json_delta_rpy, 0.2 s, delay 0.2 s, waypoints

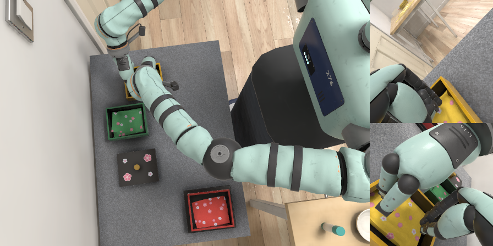R 545 -197 49, 1 0 -100, 8 100 0, 0, tips 12 36 105, 18 43 105, 3 41 105. L 476 -200 49, 0 0 -100, 7 100 0, 0, tips 18 -37 68, 15 -40 104, 5 -37 63. Base. Camera 440 169 918, -3 -21 -98, -97 23 -2

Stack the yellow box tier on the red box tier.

{"right": {"position": {"x": -0.2, "y": -22.9, "z": 13.0}, "rotation": {"roll": 0.0, "pitch": 0.6, "yaw": 0.0}, "thumb": {"thumb_x": 1.0, "thumb_y": 0.4, "thumb_z": -0.5}, "index": {"index_x": -0.3, "index_y": 0.1, "index_z": -0.4}, "middle": {"middle_x": 0.0, "middle_y": 1.5, "middle_z": -0.5}}, "left": {"position": {"x": 4.9, "y": 27.6, "z": 11.7}, "rotation": {"roll": -0.3, "pitch": 0.3, "yaw": -0.1}, "thumb": {"thumb_x": 0.1, "thumb_y": -0.7, "thumb_z": 0.3}, "index": {"index_x": 0.0, "index_y": 0.6, "index_z": 0.7}, "middle": {"middle_x": 0.0, "middle_y": 0.4, "middle_z": 0.7}}, "base": {"forward": 0.3, "left": 0.8, "turn_left": 0.0}}
